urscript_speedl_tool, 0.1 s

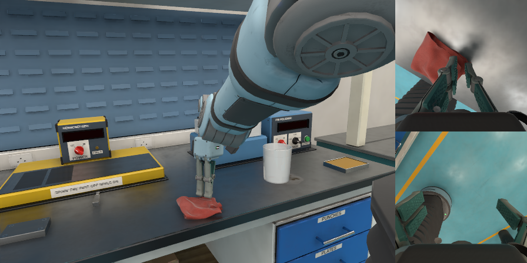R 834 179 411, 0 100 0, 93 0 -37, 120. L 13 307 654, -9 99 -14, 55 17 82, 14. Camera 339, -1 21 98, 100 4 0

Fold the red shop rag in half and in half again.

speedl(in_tool([0.000, 0.000, 0.000, 0.00, 0.00, 0.00]), a=5) # right
rq_move(0) # right
speedl(in_tool([-0.001, 0.007, 0.041, 0.02, 0.02, 0.00]), a=5) # left
rq_move(226) # left
